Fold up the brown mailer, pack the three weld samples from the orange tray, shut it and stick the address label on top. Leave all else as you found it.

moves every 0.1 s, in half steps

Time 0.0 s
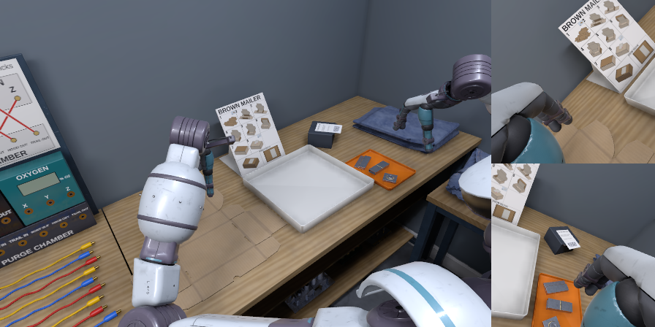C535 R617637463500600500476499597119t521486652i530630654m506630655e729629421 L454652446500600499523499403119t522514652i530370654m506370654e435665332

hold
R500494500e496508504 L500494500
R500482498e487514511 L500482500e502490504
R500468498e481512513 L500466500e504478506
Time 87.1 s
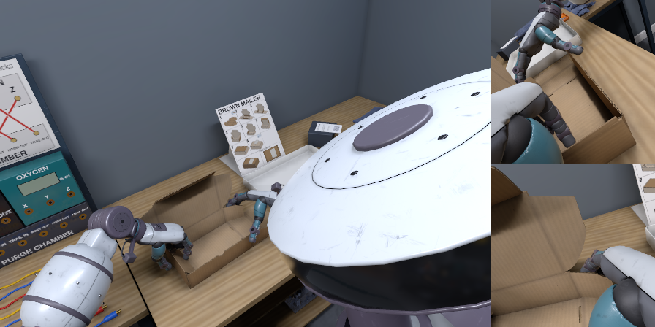C535 R475690433432564463459508591119t522465639i530650639m506651640e630682392 L429695401500600501419500441024t521472653i522410655m509447588e382656280

Li499492500
Lm500499504
L498500500500500500500i500499500m499500504
Li500501500m500500502
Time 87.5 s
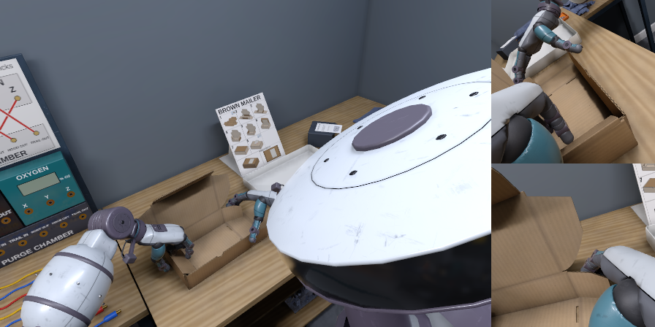C535 R475690433432564463459508591119t522464639i530650639m506651640e630682392 L428695401500600501419500441030t521475653i521403655m509446593e382656280

Rt499499500 Li500503500m500500501
Rt500500501 Li500504500
Li500504500m500500499
Li500504500
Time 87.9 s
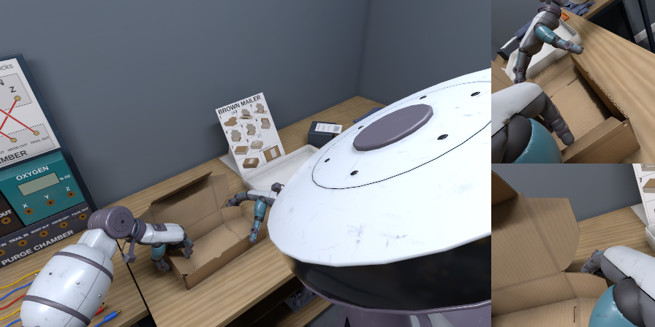C535 R475690433432564463459508591119t521464639i530650639m506651640e630682392 L429695401500600501419500441030t521475653i521406655m509446593e382656280

L500504500i500504500
L500510500498500498500
L500516500i500503500
L500516500
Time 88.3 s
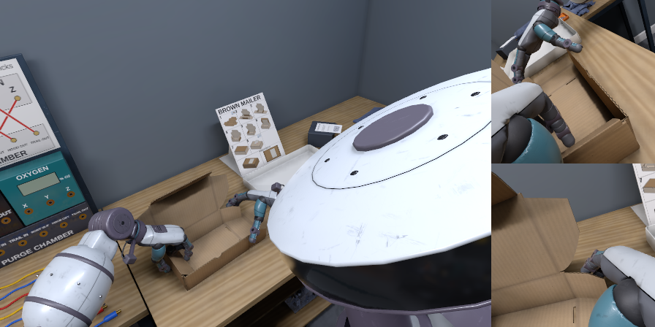C535 R475690433432564463459508591119t522464640i530650639m506651640e630682392 L429697401501600500419501441028t521475653i522409655m509446593e382657281

L500514500
L500510498
L500506498
Li500500499m500500501
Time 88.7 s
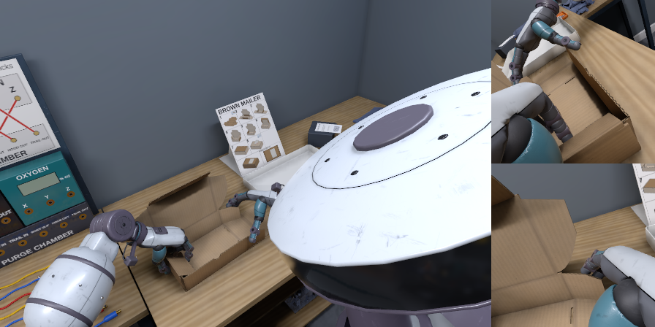C535 R475690433432564463459508591119t522464640i530650639m506651640e630682392 L429698401500600500419500441028t521476653i522410655m509445592e382657280

Lt501499500i500499500
L500504500i500499500
hold
Lm499501502
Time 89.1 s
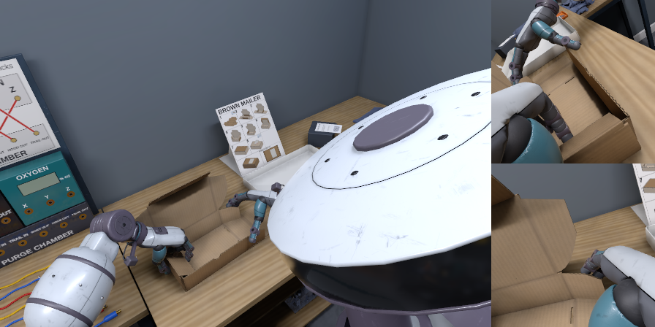C535 R475690433432564463459508591119t522464640i530650639m506651640e630682392 L429698401500600500419500441029t521476653i522409655m509445592e382657280

hold
R498498504498498498500t500498497i500504497m500503497
R497492510494496496500t500495493i500507493m500507493
R495484518492494494500t500493492i500508492m500508492
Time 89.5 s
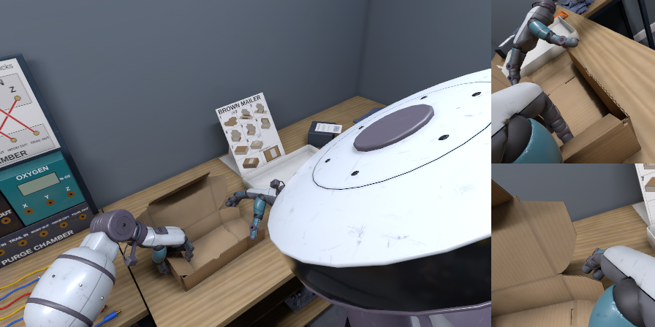C535 R475689434433564461457510590119t522461636i530654637m506654637e629681394 L429698401500600500419500442028t521476653i522409655m508446593e382657280

R495478524490490493500
R512468529495490488500t500497497 Lm501500502
R538458536507492482500
R552460533513496479500t500499499 Lt501498500
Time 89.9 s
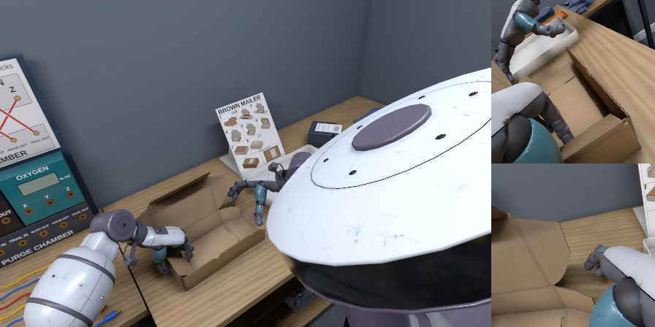C535 R480682441443570457453515587119t521457631i530659631m506660632e628673402 L429698401500600500419500442028t522476653i522409655m509446593e382657280

R544468526513496483500
R525482515507498490500
R510492507
Lm499500500
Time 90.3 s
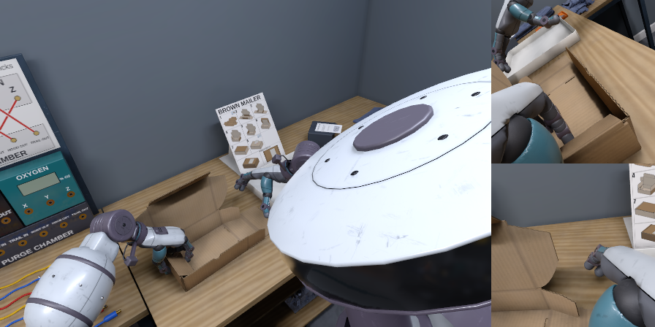C535 R485679444448576460454514587119t521456630i530659631m506660632e631667405 L429698401500600500419500442028t522476653i522409655m509446594e382657280

hold
hold
Rt500500501i500499502m500499501
Rt500506506i497493508m499482507 Lt500498499
Rt501514514i494485515m500431503
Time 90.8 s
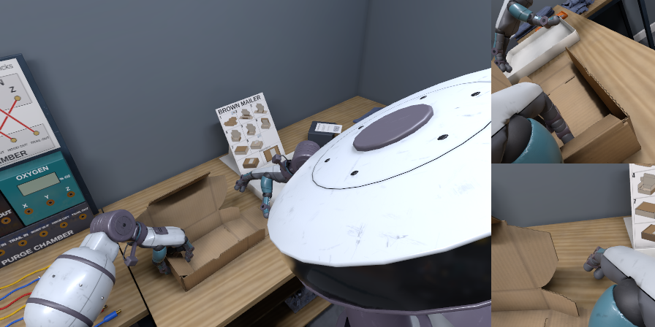C535 R485679444448576460453514587119t521459634i528656636m505648637e631667405 L429698401500600500419500442028t522475653i522409655m508446593e382657280

Rt500523518i493478517m502407480
Rt499524514i495480512m503423457
Rt501516508i498483508m504462460 Lm501500500
Rt500508503
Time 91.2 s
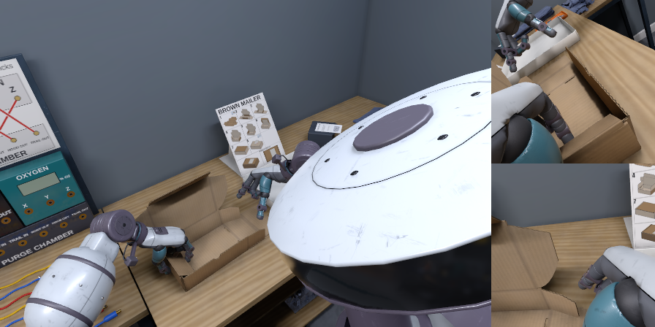C535 R485679444448576460453514587088t522485651i522630652m508556598e631667405 L429698401500600500419500442028t522476653i522409655m509446593e382657280

Rm500497493 Lt500498500
Rm500499497
R498498500504496498500t500508502i500497501
R498498498508488496500t500511502i499494502 Lt500498501
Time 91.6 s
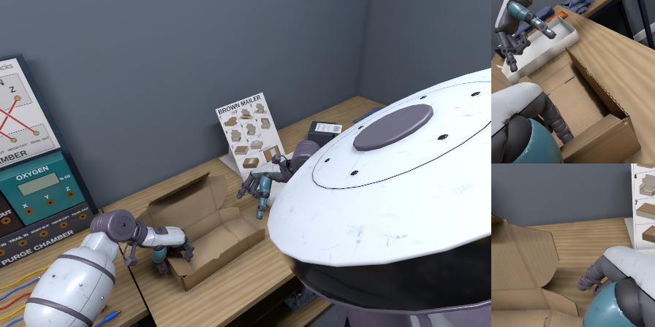C535 R485679444449576460453514587084t521488652i522629653m509555593e631667405 L429698401500600500419500442028t521476653i522409655m509445593e382657280

R496494496512482495500t500513501i499491501 Lm499500500
R496494494516474493500t500512500i500489501
R496492492518470491500t500510500i500490500
R494492492518470491500t500505500
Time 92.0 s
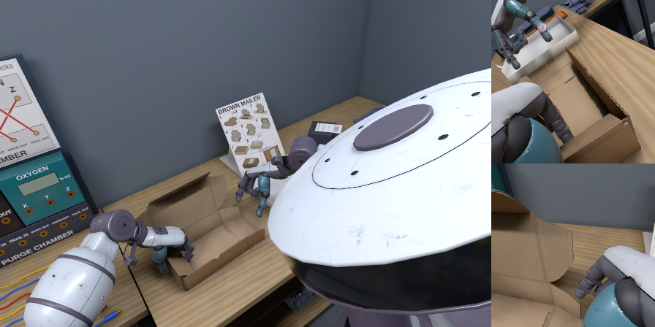C535 R484678442461584461437506577058t521505653i521613655m509554593e629664408 L429698401500600500419500442028t521475654i522409655m508445593e382657280

R494492492518470491500t500505500i500494499
R494492492520468491500t500504500i500497500 Lt500499499
R494490492520468491500t500504500i500497500 Lm500501501
R493492490520470491500i500496500
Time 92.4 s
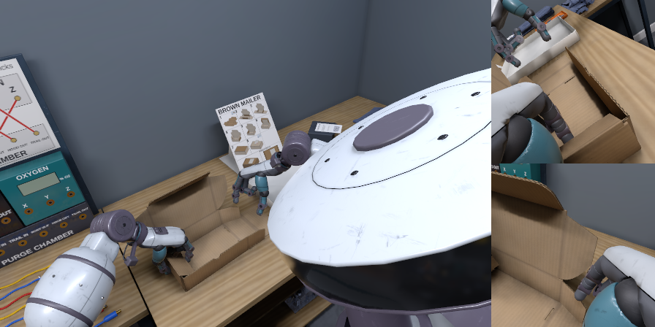C535 R484677441475591467421501562052t521509653i521609655m509554593e625662412 L429698401500600500419500442029t521476653i522409655m508445593e382657280

R495492490518470491500i500497500 Lt500498499
R495492490518468491500i500501500
R496492492518468491500t500507500i500495500m500500498
R493492490520470491500t500500499i500499500m500500499
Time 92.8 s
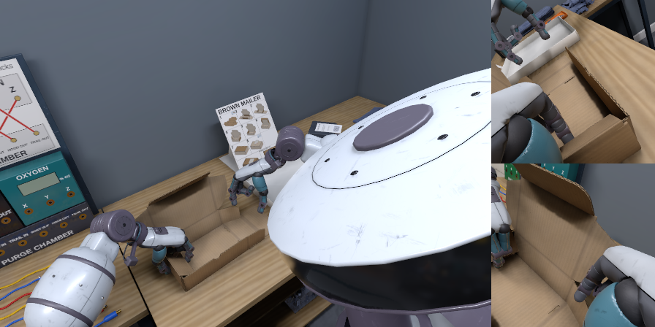C535 R483675439488596476409499542046t521513653i521605655m509555592e621659416 L429699401500600500419500442028t521476653i522409655m508446593e382657280

R477498479522472491500t500503500i500497500 Lt500498500
R448506459524474491500t500497500i500501500m500500501
R425518444524478491500 Lm501500500
R419526443524480493500
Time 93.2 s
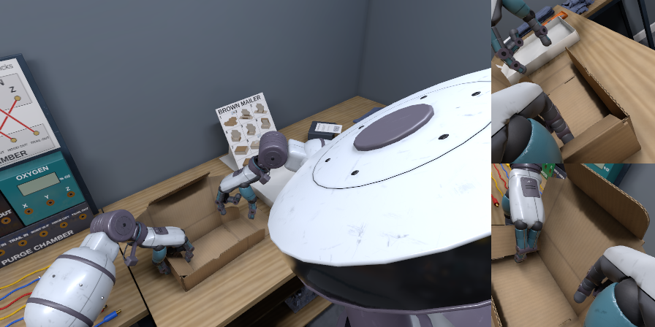C535 R475677432496599489404499527048t522512653i521605655m509554593e609661419 L429698401500600500419500442028t521476653i522409655m508446593e382657280

R429548450520486495500 Lt500498500
R450572465514494497500e459532492
R473580478508498498500 L500502500
R490562493 Lm499501501
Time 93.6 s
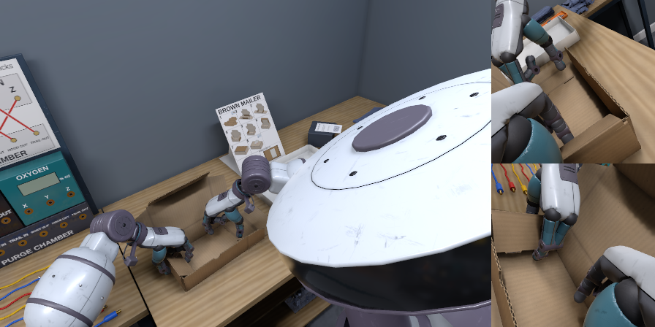C535 R463691424500600500402500521048t522511653i521605655m509555593e599667418 L429699401500600500419500442028t521476653i522409655m509446593e382657280

R498542498
R502536500
R500538500 Lt500498501
R500538500
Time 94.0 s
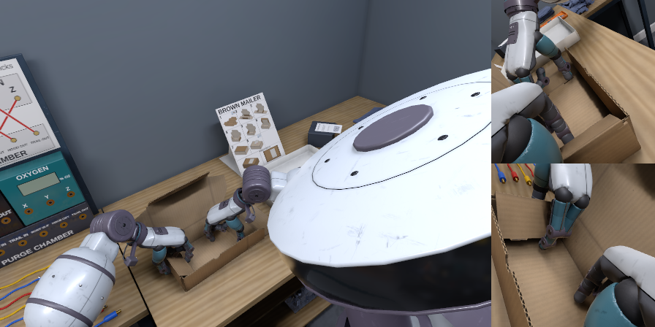C535 R463698424499600500402499521048t522511653i521604655m509555593e600671416 L429698401500600500419500441028t521476654i522409655m508446593e382657280

R500532500
R504538500i500502500 Lt500497500
R502540500t500499500 Lt500497499
Lm500499500
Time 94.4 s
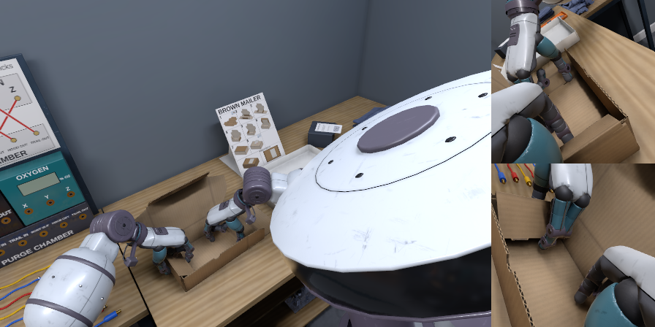C535 R463699424499600501402498521048t521511653i521604654m509555593e600671416 L429698400500600500419500442028t521475654i522409655m508446593e383657280

R502540502i501502500
hold
Rt501499501
Ri501503501 L498498500500496500500t501498499
L498488492500492500500
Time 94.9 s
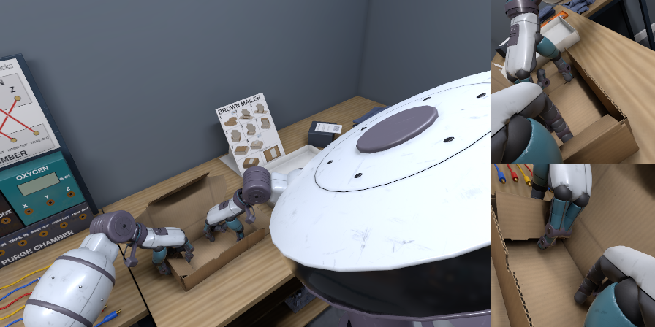C535 R463699424499600501402499521048t521511653i521604654m509555593e600671416 L429698400500600500420500440028t521475653i522408655m508445593e382657280

Ri501504501 L493480486500492500500m500501500
L487478487t501499500
Ri501504500 L483478489t501501501
Rt501498500i501504500 L477482491t500502501i501510500
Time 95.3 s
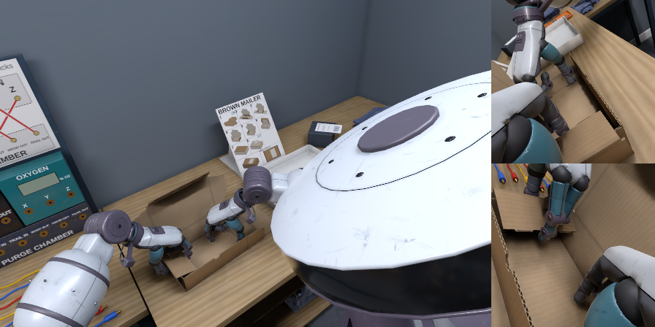C535 R463698424499600500402499521047t522512653i522605655m509555593e600671416 L428693397500600500422500438031t522474653i521399655m508446593e381655276

L477488491i502513499
Rt500497500i501504500 L480496493i502513499
L488502497i501507499
Ri501505500 L492508500m500499500
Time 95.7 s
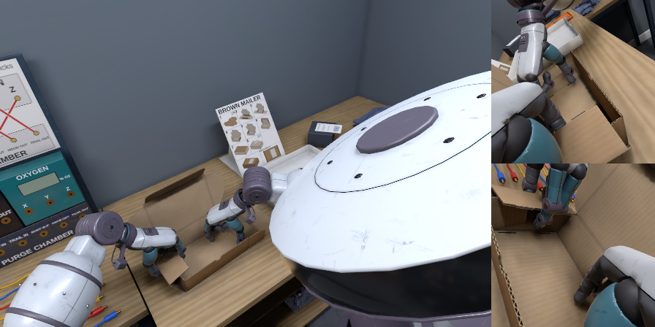C535 R463699424499600501402498521048t521511653i521604654m509555593e600671416 L425692395500600501422501438029t521477654i522409654m508446593e380654274

L492514500t500498499
Ri501505500 L492520500
Rt501497500 L494526502t500497499m500500501
L494532502i500505500
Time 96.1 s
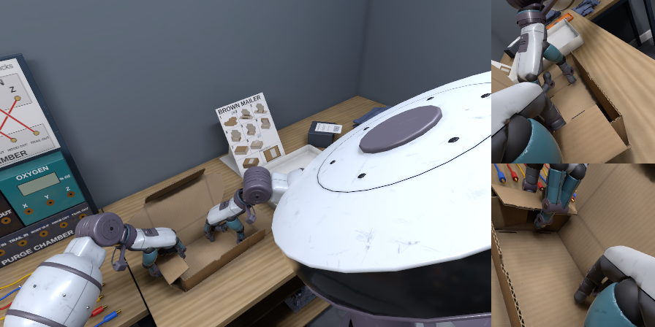C535 R463699424499600501402499521048t521512653i521605654m509555593e600671416 L425692395501600502422502438029t522476653i522409654m508445592e380655273

Rt501496501 L492536500
Rt501495501 L492540500
L490544501m500500501
L490546499t500498500
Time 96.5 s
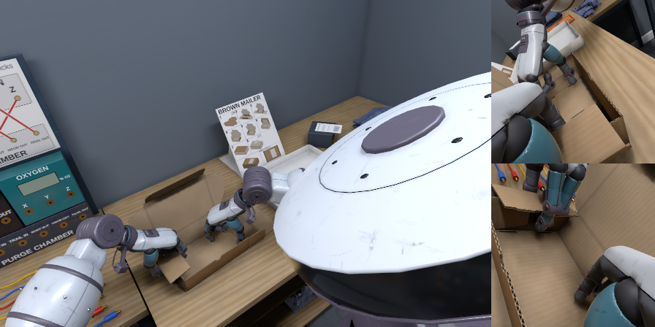C535 R463699424499600501402499521047t521513653i521606654m509555593e600671416 L426693395501600504421503438029t522475653i522408655m508445593e380656273

Rt501493500 L488546499
Ri501503501 Lt500500501i500506499m500501501
Rt501493500
hold
